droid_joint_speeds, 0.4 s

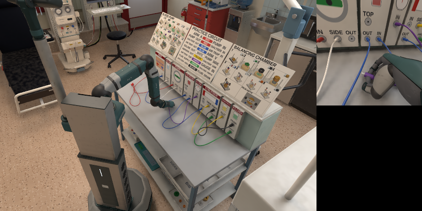R joints 40 67 109 -46 51, 518 -332 846, 58 12 -80, 21 -98 1, 1, tips 18 34 106, 19 56 107, 7 45 63. Torso joints 772. Base. Camera -825 -526 1978, 75 16 -64, 21 -98 0

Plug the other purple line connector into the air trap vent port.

[0.00, 0.00, 0.00, 0.00, 0.00, 1.00, 0.003, 0.007, -0.005, 0.003, -0.005, -0.007, 0.000, 0.000, -0.003, 0.000, 0.000, 0.000, 0.000]
